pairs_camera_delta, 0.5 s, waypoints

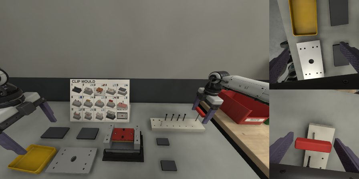R 414 162 576, 0 86 52, -1 52 -86, 103. L -398 183 376, 0 86 51, 3 -51 86, 128. Base. Camera 528, 0 -86 -51

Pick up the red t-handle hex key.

R: position x=-1 y=+0 z=+0 grip=-64 | base forward=+0 left=+0 turn_left=+0.0
